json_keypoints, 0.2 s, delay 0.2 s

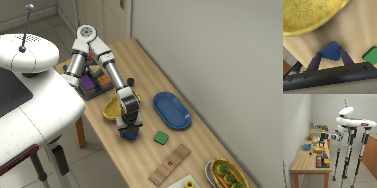R 474 -150 20, 0 0 -100, 88 -47 0, 58. Base. Camera -113 -763 1418, 45 42 -79, 73 -69 5
{"arm": {"points": [474.2, -149.4, 139.5, 439.5, -131.6, 19.5, 508.7, -168.1, 19.6]}, "base": [0.0, 0.0, 0.000]}

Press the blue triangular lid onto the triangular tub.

{"arm": {"points": [475.4, -145.4, 201.3, 446.3, -130.6, 81.4, 504.0, -159.4, 81.2]}, "base": [0.0, 0.1, 0.000]}
